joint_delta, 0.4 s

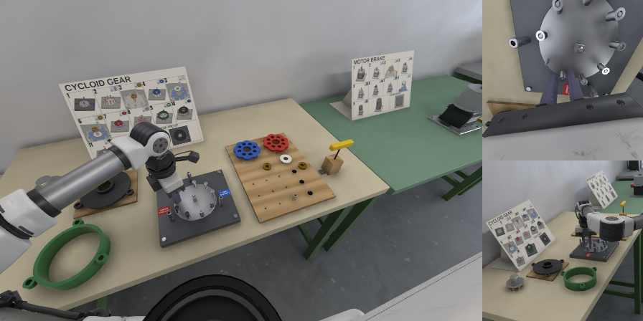R joints -70 96 87 125 84 89 15, 630 49 36, 0 0 -100, -94 -34 0, 20. Torso joints 606. Base. Camera 246 -27 536, 66 -24 -72, -34 -94 0

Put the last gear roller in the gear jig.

R514530450503447523477500 B500500500
